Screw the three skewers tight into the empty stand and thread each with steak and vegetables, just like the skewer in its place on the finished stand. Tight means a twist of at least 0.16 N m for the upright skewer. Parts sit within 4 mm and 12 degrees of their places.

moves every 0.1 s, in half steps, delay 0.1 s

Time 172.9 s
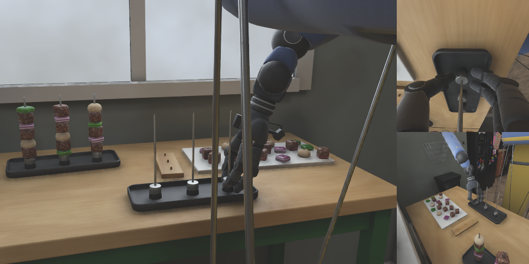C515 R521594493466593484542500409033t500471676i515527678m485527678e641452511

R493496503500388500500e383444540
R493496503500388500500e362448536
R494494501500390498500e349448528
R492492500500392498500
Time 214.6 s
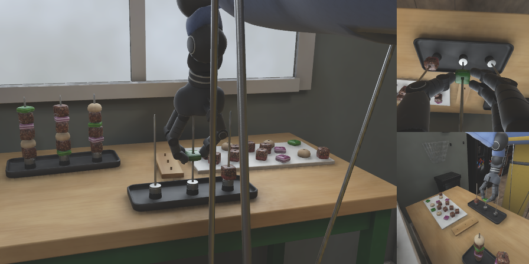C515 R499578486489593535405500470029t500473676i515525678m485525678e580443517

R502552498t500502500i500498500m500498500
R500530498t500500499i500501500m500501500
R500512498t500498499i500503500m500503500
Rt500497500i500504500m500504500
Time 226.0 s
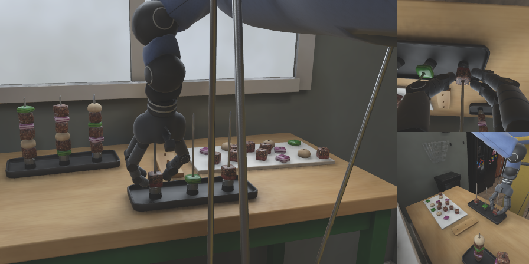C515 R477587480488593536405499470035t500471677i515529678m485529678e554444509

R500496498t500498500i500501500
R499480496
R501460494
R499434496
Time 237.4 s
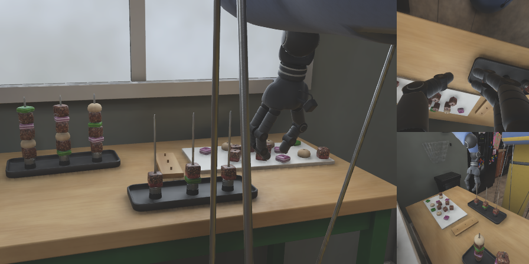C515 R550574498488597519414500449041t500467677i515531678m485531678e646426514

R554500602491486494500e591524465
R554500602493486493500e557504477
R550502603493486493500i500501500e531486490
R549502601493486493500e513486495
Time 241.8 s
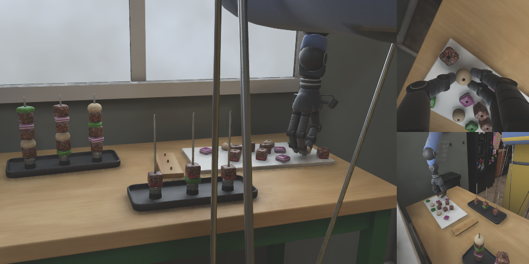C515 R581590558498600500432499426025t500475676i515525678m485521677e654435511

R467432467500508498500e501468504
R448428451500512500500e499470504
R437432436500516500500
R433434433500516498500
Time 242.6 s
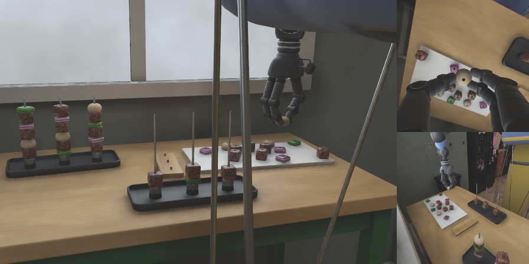C515 R556562534499600501418499443025t500475676i515525678m485520677e649423513

R428438428498516498500
R428442428498516500500
R428444428500518500500
R425454425498518498500i500492498m500499500e438488516
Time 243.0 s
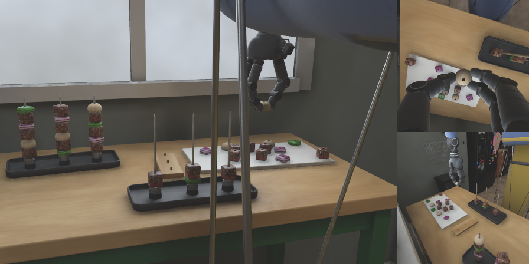C515 R538548517499600501410499456025t500475676i515525678m485520677e639420517

R421460425498518500500e428492516
R428474432500516500500e435498512
R440486440500514500500e443508509
R455490457498512500500e456506506
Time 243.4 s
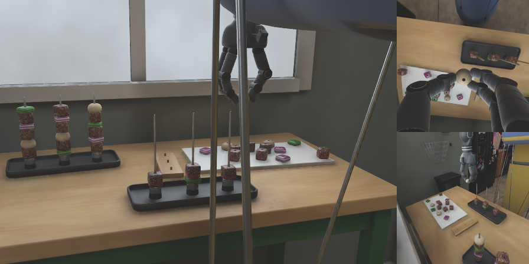C515 R525544505499600501406500466025t500475676i515525678m485521678e624418520

R469498467498508500500
R479498477
R485498485500502500500
R490498492t500505498i500493498
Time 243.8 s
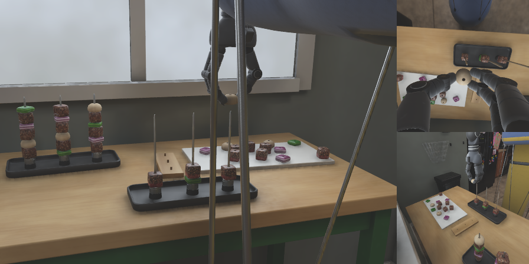C515 R520544500499600501405499470026t500475676i515525678m485522678e618420520

R493496495i500494498m500499499
R497496494
Rt500504499
Rm500498500
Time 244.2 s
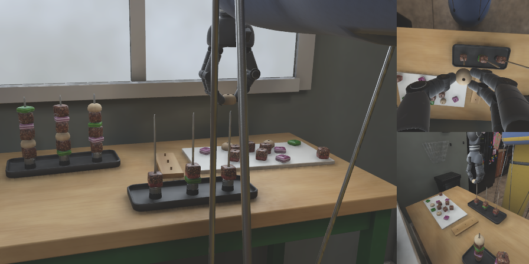C515 R519544499499600500405499470026t500475676i515525678m485522678e617420521

hold
hold
R500498488
R502500477
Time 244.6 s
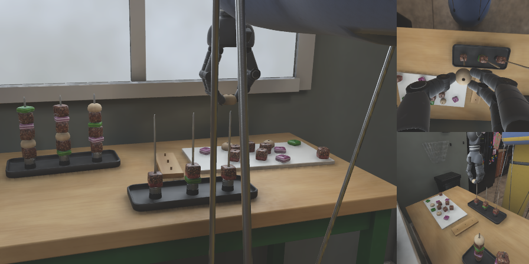C515 R519544499499600500405499470026t500474676i515524678m485522678e617420521

R503502475
R503504475
R503506481
R502508489
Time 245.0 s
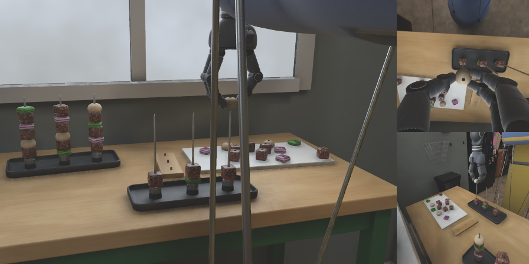C515 R520545494499600501405499470026t500474676i515524678m485522678e617421520

R501510496
R500514498
R500522498
R499532496
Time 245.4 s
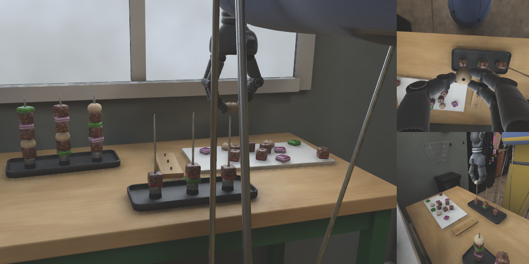C515 R521549494499600500405499470026t500474676i515524678m485522678e617424520

R499552496e500532498
R502568498502502502500e497538496
R501568496513500504500e499544496
R501558494526500507500t500506498m500498499e501544496
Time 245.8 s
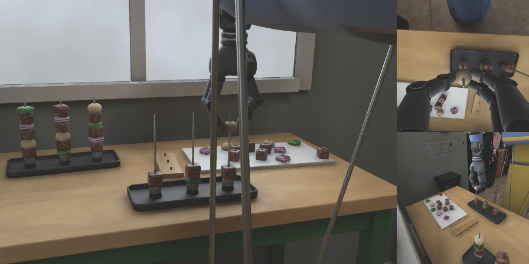C515 R521562494498600504405500470026t500474676i515524678m485522678e615432520

R500552490535500512500t500507498i500493498m500497499e497542494
R500548488537500511500e491546494
R500548490530500511500t500507498e492550491
R498550490520500507500t500505498i500495499
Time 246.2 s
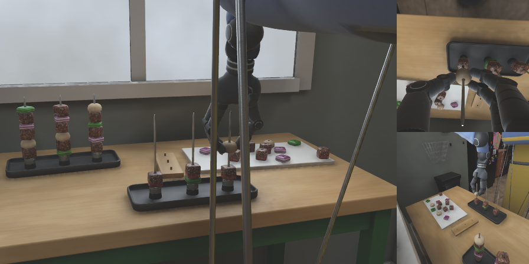C515 R521574494491596527405500470026t500474676i515524678m485522678e612441519

R499542494511500504500t500502500i500499500m500499500
R501528494t500499500i500501500m500501500
R501512494t500498500i500503500m500503500
Rt500497500i500504500m500504500
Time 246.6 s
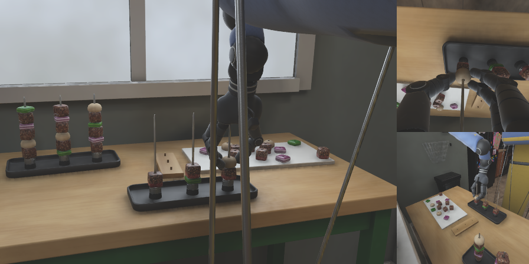C515 R520581494490594531405499470029t500472677i515525678m485523678e612447517

Rt500496500i500505500m500505500
Rt500492500i500507500m500510500
Rt500494500i500506500
hold
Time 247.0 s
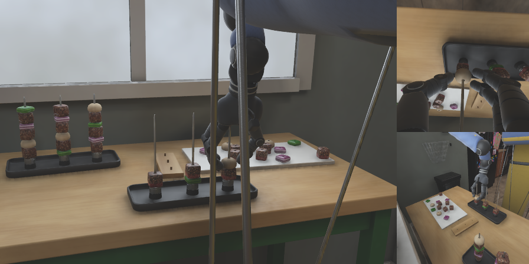C515 R520581493489594531405499470043t500465677i515532678m485531678e612447517

R499494496
R502482487
R505466475
R511444459e497470507
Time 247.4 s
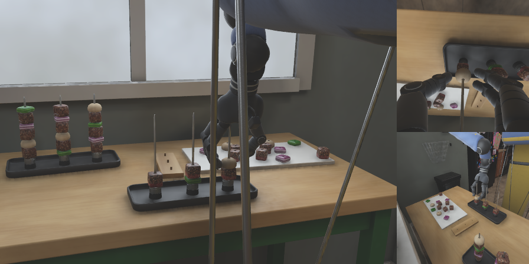C515 R521577491489594531405499470046t500464677i515534678m485534678e612446518

R511422461500498498500t500501500e494452509
R503402493498494498500e514428512
R493392530495490497500m500499500
R490390553493488495500i500499500
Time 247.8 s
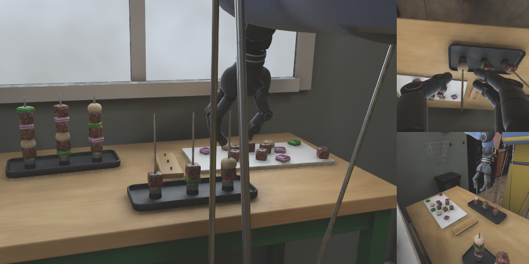C515 R522558489488595529406499466046t500465677i515534678m485534678e614431520

R484398566491484496500i500500501
R481420583489480494500t500504499i500498499m500497499e550434497
R478450598489478494500t500501500i500500501m500499500e542456496
R477496606489476494500t500503499i500497499m500497499
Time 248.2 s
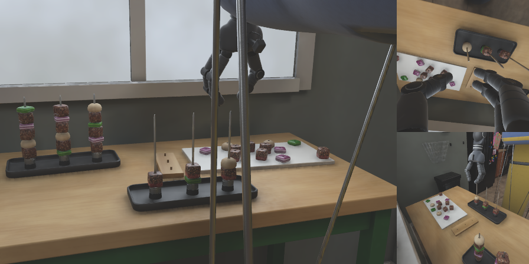C515 R519541507488597520412500452042t500467676i515533678m485532678e623417520

R479536606489476494500t500499500i500501500m500501500e508516499
R480558601491478494500t500503500i500498500m500498500e482524501
R480566597493478493500t500499500i500500501m500501500
R479570593493478493500t500502500i500497500m500498500
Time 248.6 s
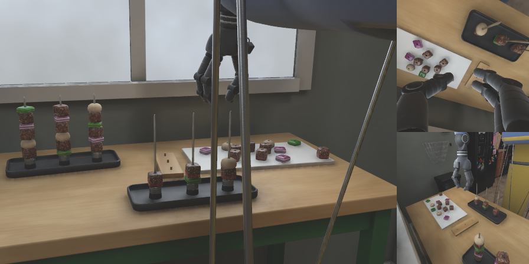C515 R514553530491599510422499438040t500469676i515532678m485531678e619422520

R479572593493478493500t500499501i500499500m500501501
R479574593495478493500t500503500i500498499m500498500e427538501
R481574593495480493500t500499500i500499500m500501500e416538497
R481570585497482494500t500500501m500499500e412542496
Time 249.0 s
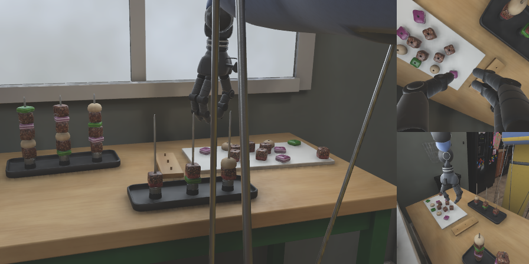C515 R510569551496600501433498426038t500469676i515530678m485530678e604430520

R481562571499484494500t500499500
R489556541501488496500
R495542517
R502530502502500500500
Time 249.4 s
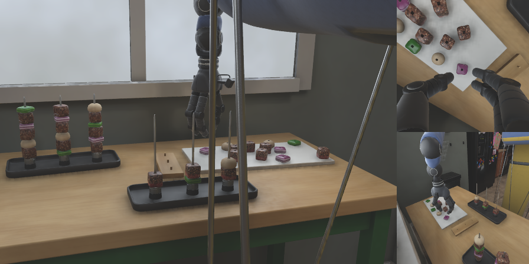C515 R508582562499600499440499420039t500468676i515530678m485530678e591437519

R501518496502500500500
R500508498
R499506496
hold
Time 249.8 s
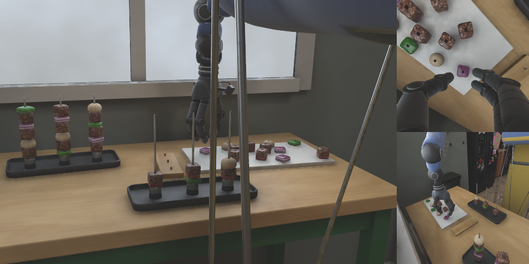C515 R508585562499600500440499420039t500468676i515530678m485530678e590439519

hold
hold
R499508496500510500500
R499520496500518500500
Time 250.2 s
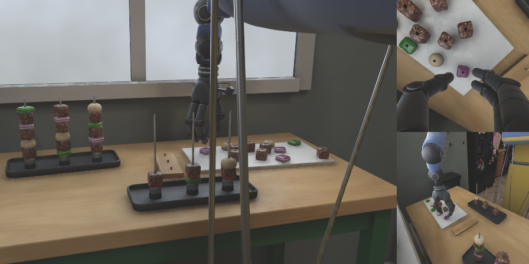C515 R508586561499600500438499422039t500468676i515530678m485530678e590440518

R499528496500512500500
R500530498
R499524496
R501518496
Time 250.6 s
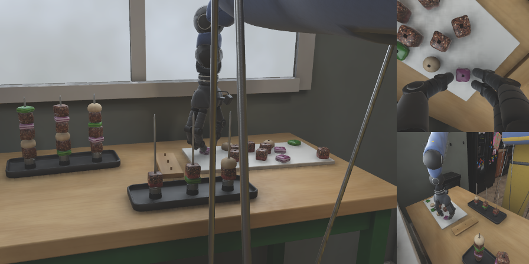C515 R508593561499600499433499425039t500468676i515530678m485530678e588446517

R500508498
R500504498t500504500i500496500m500496500
Ri500495500m500495500
R499500496t500504500i500495500m500495500
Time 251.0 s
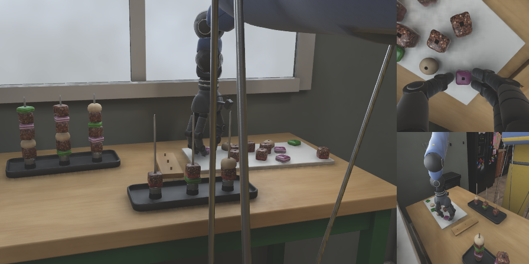C515 R508595561499600500433499425034t500471676i515527678m485528678e588447517

Rt500504500i500495500m500495500
Rt500499500i500495500m500495500
Rt500501500i500499500m500499500
Rt500505499i500497499m500497499
Rt500509497i500496498m500496498
R499498496i500495498m500495498
R499496496t500509497i500494498m500494498
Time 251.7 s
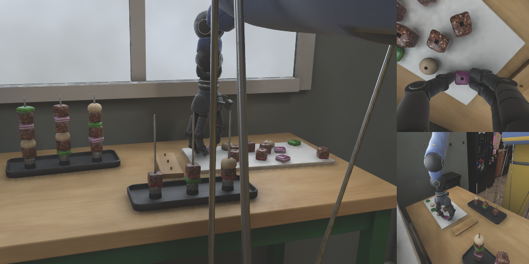C515 R508595561499600500433499425029t500472676i515525678m485525678e588447517

R499490496t500508498
R499484496
R500472498
R499460494500502500500e497478507
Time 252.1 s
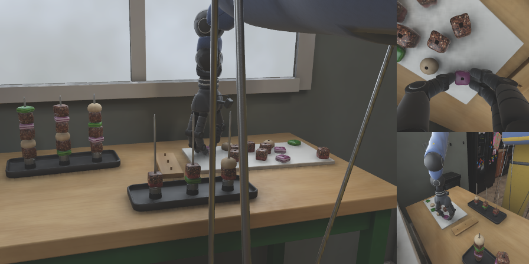C515 R508592561499600500434499425029t500473676i515525678m485525678e589445517

R489440476500506500500
R478424449500510500500
R468420427500514498500
R461428410500518498500
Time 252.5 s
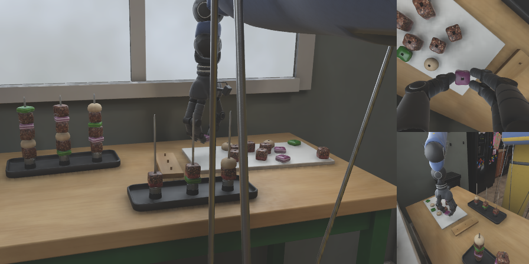C515 R504578552499600501428499430029t500473676i515525678m485525678e594437519

R456432405498520498500
R456436405498520498500e484478501
R456436405498518500500e480478502
R457432402498518500500e484480501
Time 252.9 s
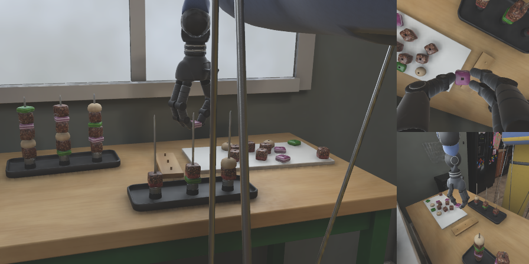C515 R496565534499600501420500440029t500473676i515525678m485525678e593431520

R459430402498520498500e478480500
R457430402498520498500
R456438396498520498500e449456497
R455448392498520498500e440454495
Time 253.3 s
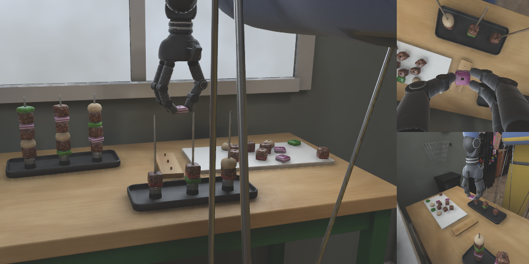C515 R487550513498600501412499453029t500473676i515525678m485525678e586424520

R456464396498518498500e444474492
R460480404498518498500e435472490
R468490427500514500500e445472490
R478494447498510500500
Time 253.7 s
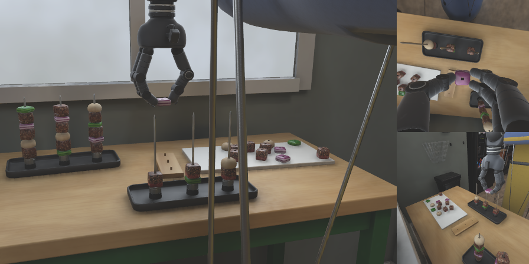C515 R478544492499600501406500466029t500473676i515525678m485525678e573416518

R488498468498506500500
R494500479498504500500
R495500487
hold
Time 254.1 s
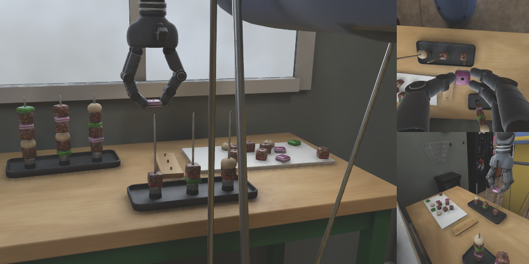C515 R476544486499600500405499470029t500473676i515525678m485525678e571417517

R497498494
hold
R500498498
hold
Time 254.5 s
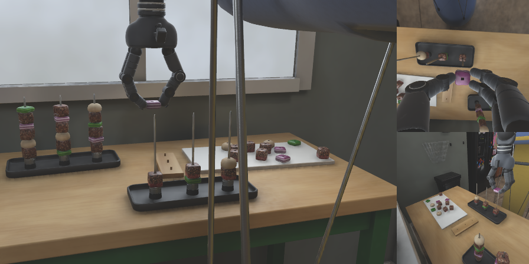C515 R475544485499600500405499470029t500473676i515525678m485525678e571417517

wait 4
R499498496
hold
hold
R499498496
hold
R499498496
R502498487
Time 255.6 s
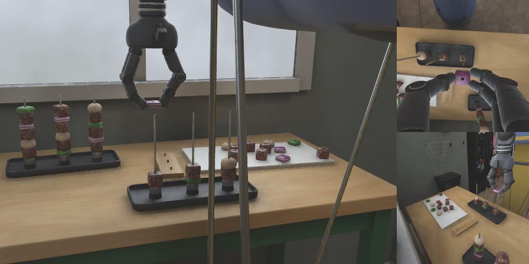C515 R476544485499600500405499470029t500473676i515525678m485525678e571417517

R506500478
R507502474
R507504474
R505506481
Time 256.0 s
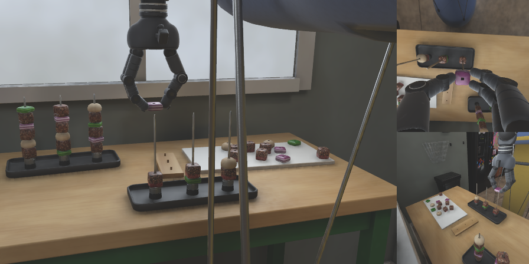C515 R477545482499600500405499470029t500473676i515525678m485525678e571419517

R502508489
R499510496
R500512498
R500520498
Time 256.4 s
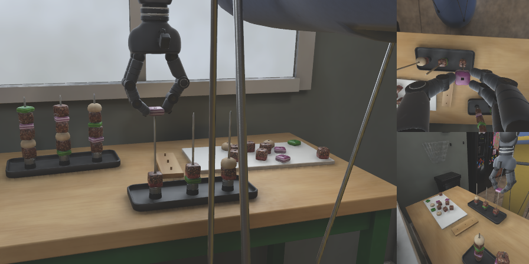C515 R478547480499600500405499470029t500473676i515525678m485525678e570421517

R499532496e493520497
R499552496e491534496
R500566498504500499500e489544494
R499566496515500503500e484540493
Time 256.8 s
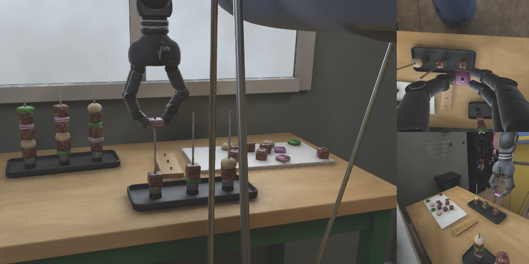C515 R478557480499600500405499470029t500473676i515525678m485525678e568427516

R499558492526500509500
R500552490532500510500
R500548490535500512500
R499548492530500511500
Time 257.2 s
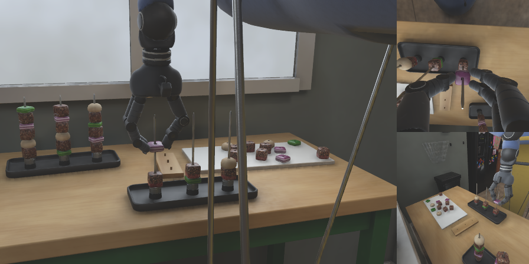C515 R477570480494598519405500470029t500473676i515525678m485525678e562435513

R499548494522500506500t500506499i500496499m500495499e473534487
R499542496511500504500t500502500i500499500m500498500e484530489
R500530498t500499500i500501500m500501500
R500514498t500498500i500502501m500502500
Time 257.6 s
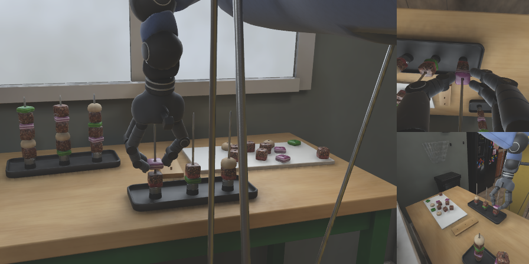C515 R477580479490595531405499470030t500472677i515525678m485525678e558441511

R500502498t500497499i500504500m500503499
R500498498502500500500t500496500i500505500m500504500
R499498496i500505500m500505500
hold
